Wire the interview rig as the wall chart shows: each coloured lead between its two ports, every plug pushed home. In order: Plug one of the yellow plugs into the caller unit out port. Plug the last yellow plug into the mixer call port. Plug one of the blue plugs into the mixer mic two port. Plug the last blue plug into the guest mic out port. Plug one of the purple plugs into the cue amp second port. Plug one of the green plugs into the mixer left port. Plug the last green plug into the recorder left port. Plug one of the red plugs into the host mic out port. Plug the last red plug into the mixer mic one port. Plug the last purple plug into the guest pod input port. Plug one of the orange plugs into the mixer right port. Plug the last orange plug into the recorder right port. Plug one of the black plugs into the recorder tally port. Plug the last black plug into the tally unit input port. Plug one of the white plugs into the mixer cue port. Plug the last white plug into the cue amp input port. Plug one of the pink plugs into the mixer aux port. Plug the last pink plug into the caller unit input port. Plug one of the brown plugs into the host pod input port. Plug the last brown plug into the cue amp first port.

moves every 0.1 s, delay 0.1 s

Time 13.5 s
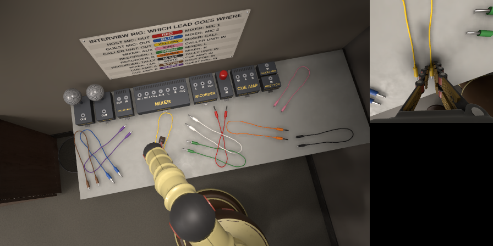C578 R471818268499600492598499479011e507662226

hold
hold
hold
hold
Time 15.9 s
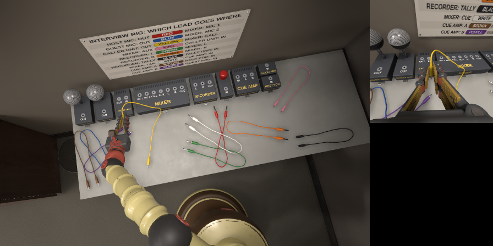C578 R430786317496554584599491510010e494674212

R482498531519497504500
R484502532519496505500
R488508532518495506500
R493510530518495506500
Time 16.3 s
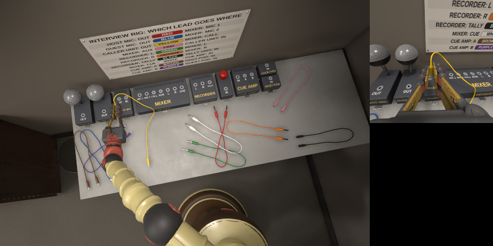C578 R421786331489529595599494513010e488689218

R496512526516495506500
R498514520513496506500
R500518513508497504500
R501521508
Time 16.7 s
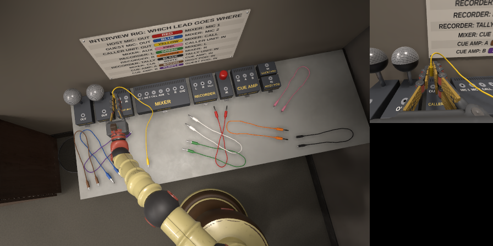C578 R418792341482509598598500518010e485707225

R502517504
R502510501
R502504499
hold
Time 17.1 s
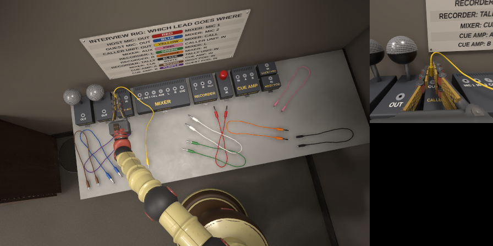C578 R418799343481507598598500519010e484715228

hold
hold
hold
R501498500
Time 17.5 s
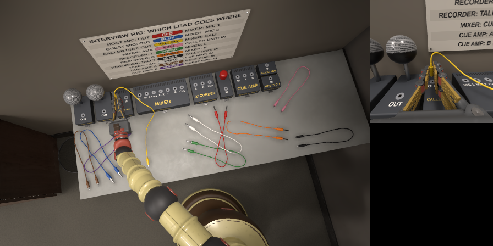C578 R418799343481507598598500519010e484715228

hold
hold
hold
R502498499
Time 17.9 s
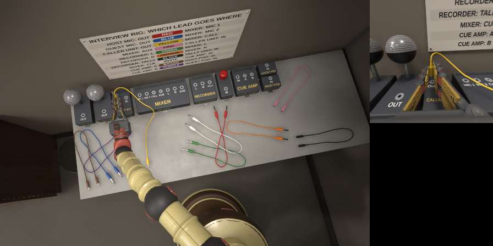C578 R418799343481507598598500519010e484716229

R503500499
R503503499
R502504499
R501503499
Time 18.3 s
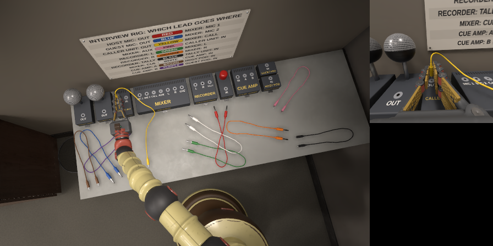C578 R418800343481507598598500519010e484716229

R501503498
R502503498
R502503498
R503505498499500500500
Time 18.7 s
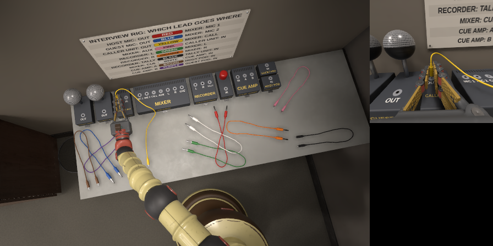C578 R418802343481507598598501519010e484718229

R503506498
R503507497
R503507497
R503508497498500499500
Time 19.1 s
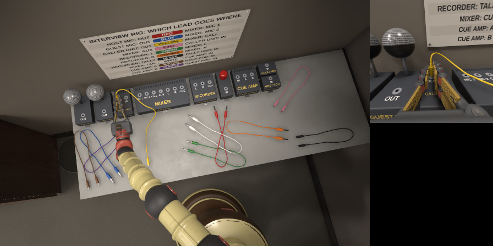C578 R418803343481506598598501519010e484719229

R503510497
R503510497
R503509497
hold
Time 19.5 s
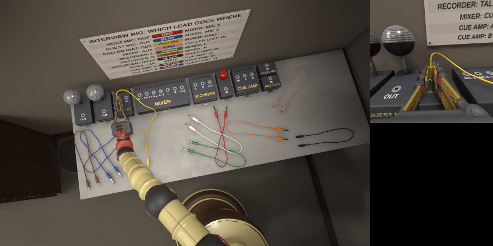C578 R418805343480506598598501520010e483721230

hold
R502501498
R502496498
R502495498
hold
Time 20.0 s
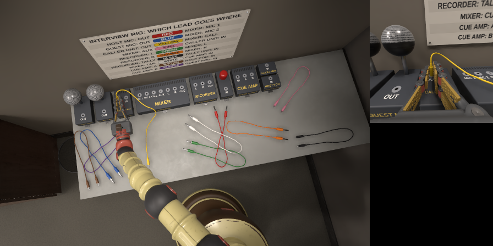C578 R418805343481508598598501519010e483719230

hold
R502496498
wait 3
R502496498500500500514
R502496498500500500510
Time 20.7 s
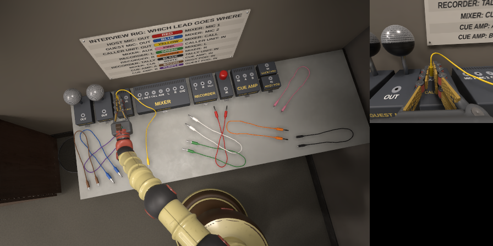C578 R418805343480508598598501520010e484719229

hold
hold
hold
R501497498
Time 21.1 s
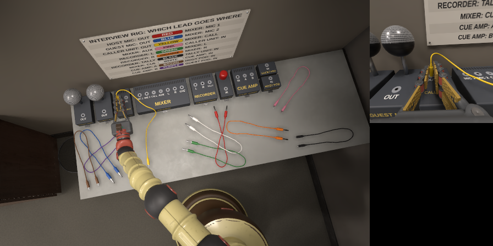C578 R419804343480508598598501520015e484719229

hold
hold
hold
hold
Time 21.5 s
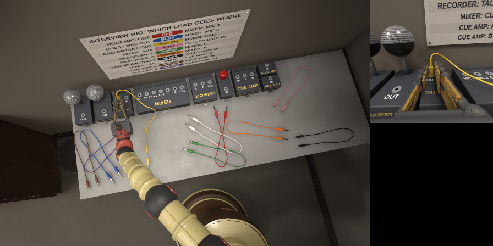C578 R418804343480509598598501520021e484719229

R503492485
R506487471500501499503
R507479467495504497500
R507476470489506495500
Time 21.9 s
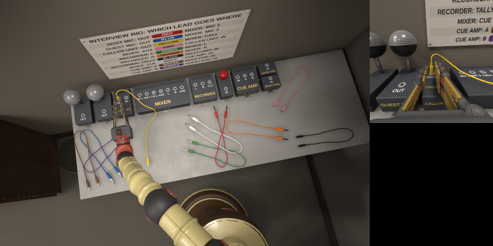C578 R420802336481510598598500519021e484714226

R506472474485507495500
R507475475483507495500
R508476474482507496500
R510481470481506497500
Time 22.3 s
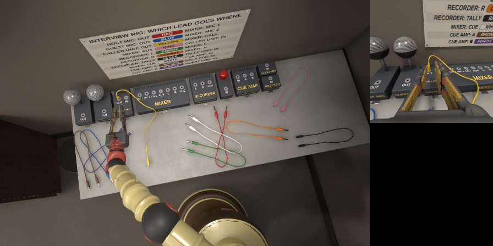C578 R423792324492532595599495510024e486694217

R513486468480505497500
R516491467480505498500
R517496466480505499500
R518500465480504499500
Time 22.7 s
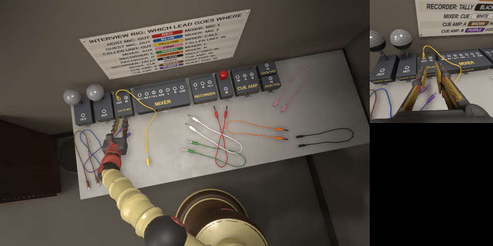C578 R429787311500557582600493505024e491676211

R520500464480504500500
R521499463480504501500
R521499461480505501500
R521500460480505501500
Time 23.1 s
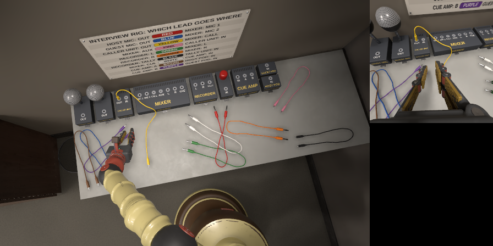C578 R437788296503577563600494502024e497664207

R522501460480505502500
R522501460480506503500
R522500460480506503500
R521500461480506503500
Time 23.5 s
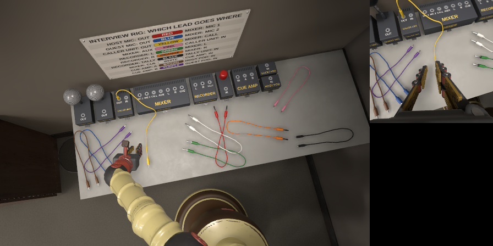C578 R448789277505593536600497494024e506652205

R519504464480506504500
R517508467481506504500
R514512473482506503500
R510514479484506503500
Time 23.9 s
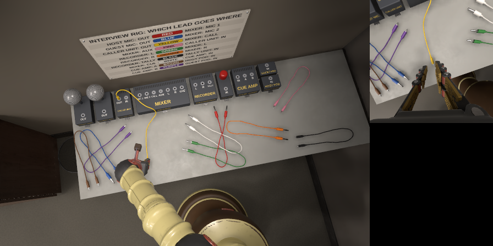C578 R455792265502599513599499487024e509649205

R507515486487505503500
R506513492489505503500
R504510495492504502500
R503509497495502501500
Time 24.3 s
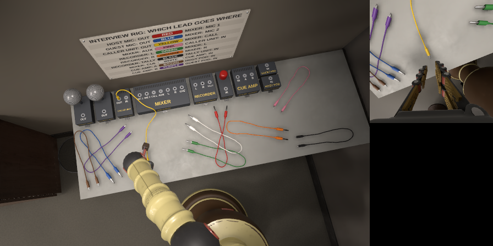C578 R457798260499600495598500480024e509652211

hold
R501500499
hold
hold
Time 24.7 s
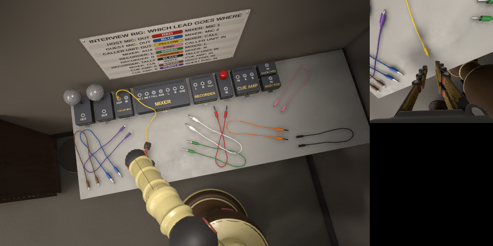C578 R458801259499600492598499479024e508654213

R499503505500497500500
R498508511500493500500
R498509513500490500500
R498507512501488501500
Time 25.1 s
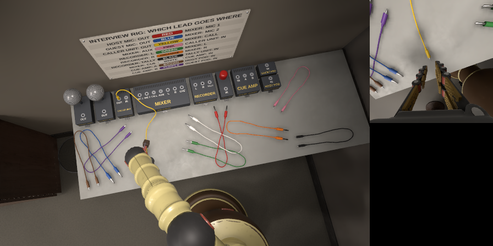C578 R457803263500600491599499486024e507656216

R499506510501487501500
R499507509500486500500
R499508509500487500500
R499510509501489500500
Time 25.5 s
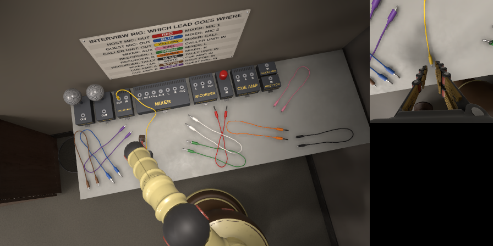C578 R456807268501600491600499505024e504660220

R500514508501491500500
R500516506500494500500
R500516504
R500513502
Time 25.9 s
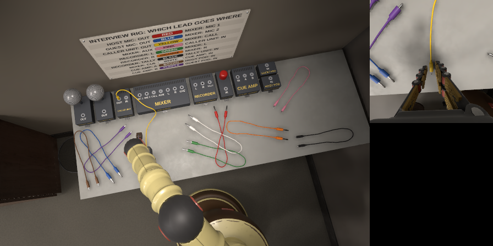C578 R455814271502600491599499517024e501665225

R500508500501500501500
R500504499
R501502499
hold
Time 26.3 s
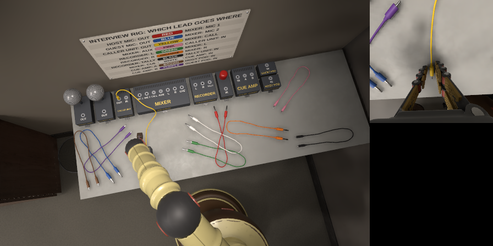C578 R455818272502600492599500517023e499667227

hold
R501500499500500500476
hold
hold
hold
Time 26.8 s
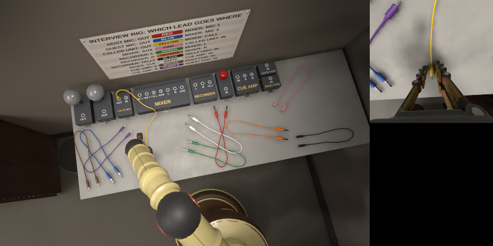C578 R455818272502600492599499517022e499667227

hold
hold
hold
hold
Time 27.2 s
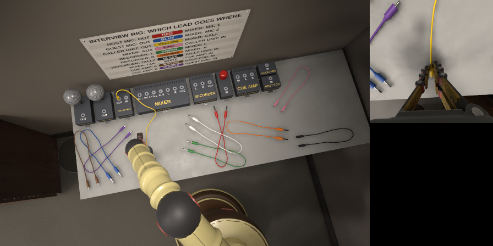C578 R455818272502600492599499517011e499668227

hold
hold
hold
hold
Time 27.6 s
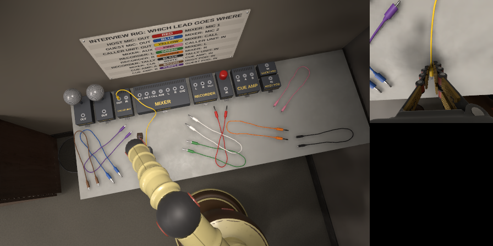C578 R455818272502600492599500517010e499668227

R501488499503499500500
R501476499506498499500
R500467501512497499500
R501467501516495498500
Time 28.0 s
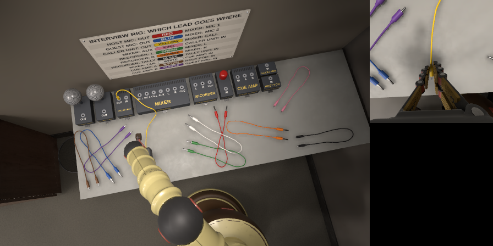C578 R455812272502600499598498519010e501664223

R502467505518495499500
R502467510519496501500
R503467518519497504500
R504469525519498505500
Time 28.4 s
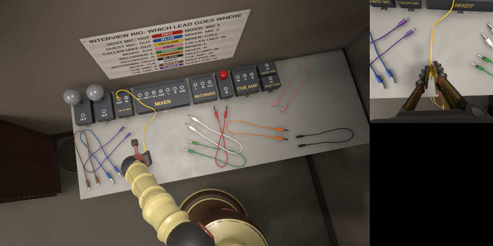C578 R456797277499596529597494524010e509653208

R507474535518500506500
R509481543519501507500
R510488550519502506500
R511492552520503505500
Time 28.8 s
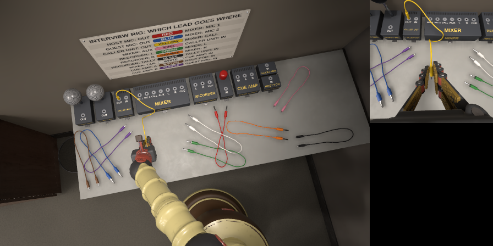C578 R458789292491586550597497523010e515653205

R510493550521503504500
R511494545521503503500
R510493541521503503500
R510494538521504503500
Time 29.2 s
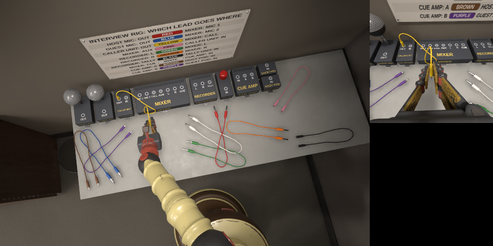C578 R461787313489569572598496518010e520668204

R509494538521504502500
R508494540521503501500e492534516
R506497541521501501500e486527528
R503501540521500502500
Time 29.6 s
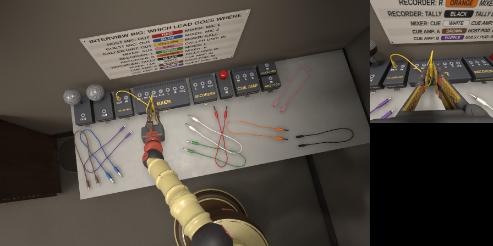C578 R464786330491545589599495512010e521684206

R501505536520499503500e485537531
R499505532520497505500e485534536
R497508527517495506500
R497513520514494506500e490536531
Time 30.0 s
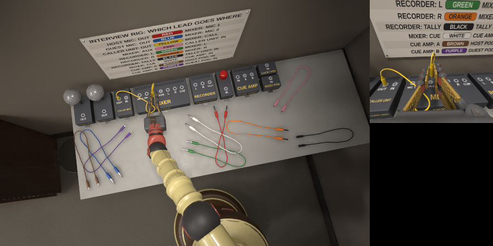C578 R463789346487519597599497514010e515696219

R499514513510496504500e490527528
R501519509505498502500e491522524
R501517505e494519515
R501511502
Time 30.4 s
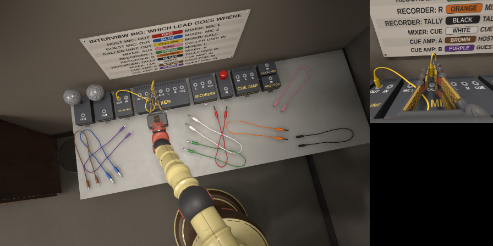C578 R462796352481507598598500519010e511708229

hold
R501498499
hold
R501499499
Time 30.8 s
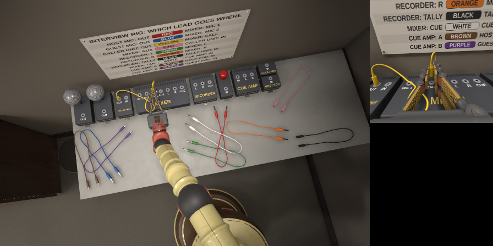C578 R462798352481507598598500519010e510711230

hold
hold
R501499499
R501501498
R500503498
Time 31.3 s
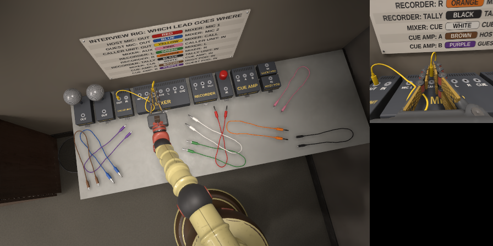C578 R462799352481507598598500519010e510711231

R500504498
R500504498
R501503498
R502503498
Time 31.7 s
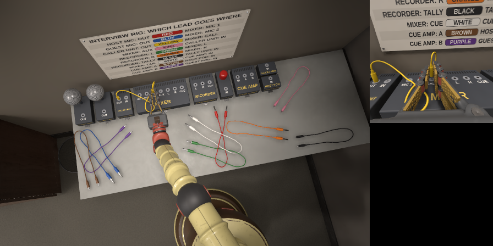C578 R461801352481507598598500519010e510713231

R502505497499500500500
R502507497498500500500
R502508496
R502509495
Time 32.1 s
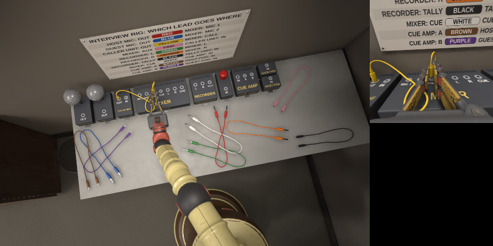C578 R462803352481506598598501519010e509714232

R502507495
R502509495
R502511495
R502511495
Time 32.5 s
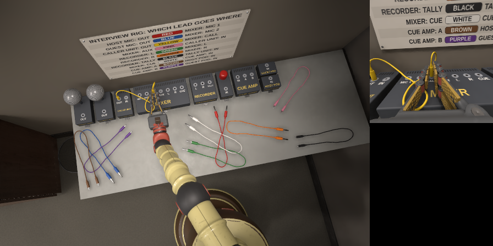C578 R462804352481505598598501519010e509715232

hold
hold
R502501496
R502496497
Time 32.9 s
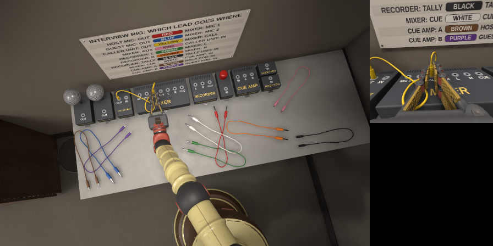C578 R462805352481506598598501519010e509716232

R502495497
hold
hold
R501497498
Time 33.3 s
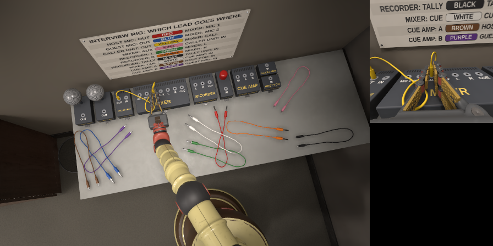C578 R462805352481508598598501519010e509714232

hold
hold
hold
R501498499
hold
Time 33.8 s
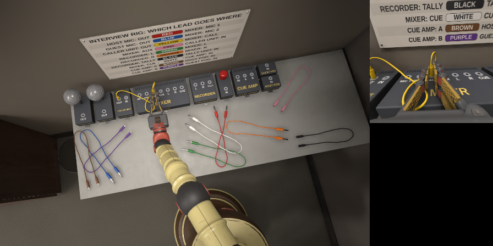C578 R462805352481508598598501519010e509715232

hold
hold
R501498499500500500514
R501498499500500500510
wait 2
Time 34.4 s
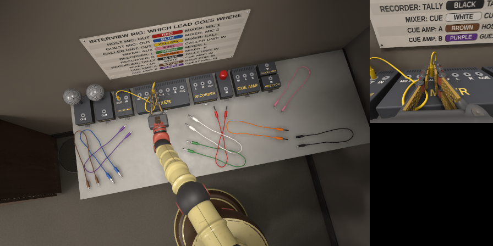C578 R462805352481508598598501519011e509715232

hold
hold
hold
hold
R503492483
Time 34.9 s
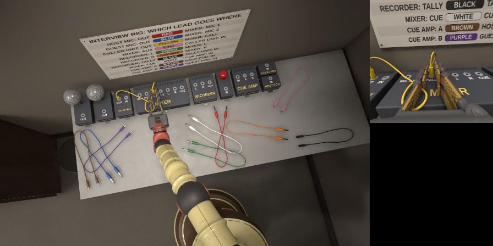C578 R462805352481508598598500519021e509715232

R506485468499500499505
R507476462496503495500
R507470466493507491500
R504468468491508488500
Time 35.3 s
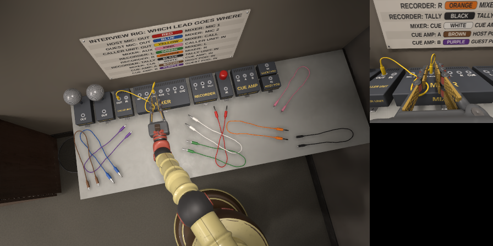C578 R464798340484513598599496516021e511706225

R500469468489508487500
R493475464486507487500
R486482461485505488500
R481491460484502489500
